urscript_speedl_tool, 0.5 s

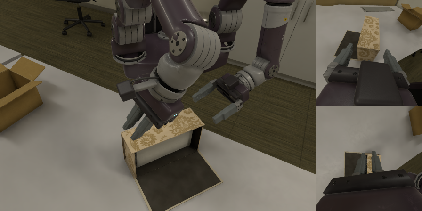R -45 380 341, -47 88 2, -64 -35 69, 18. L 154 482 521, -82 38 -43, -47 0 88, 94. Camera 628, 1 67 74, 100 -2 0

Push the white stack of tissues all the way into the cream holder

speedl(in_tool([0.004, 0.003, -0.003, 0.02, 0.00, 0.00]), a=5) # right
rq_move(0) # right
speedl(in_tool([0.046, 0.001, -0.130, 0.00, 0.00, 0.00]), a=5) # left
rq_move(1) # left
